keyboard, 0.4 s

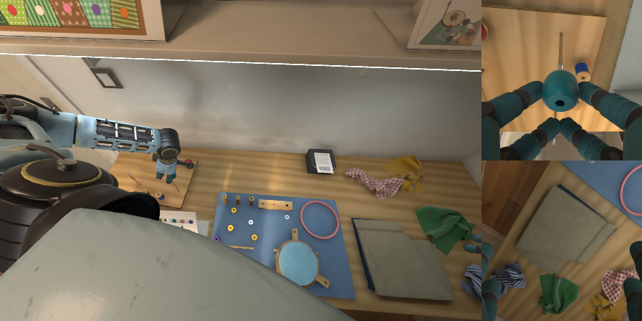R 542 427 5, 0 100 1, -52 -1 85, 112, tips 19 -66 131, 19 66 131, -19 66 131, -19 -66 131. L -291 636 345, -34 94 4, -10 1 -99, 24, tips 19 19 131, 19 -21 131, -19 -8 131, -19 5 131. Base. Head 29 57. Camera 840, 0 84 54, 100 0 0

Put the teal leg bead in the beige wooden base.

L> a18 f13 w4 x15
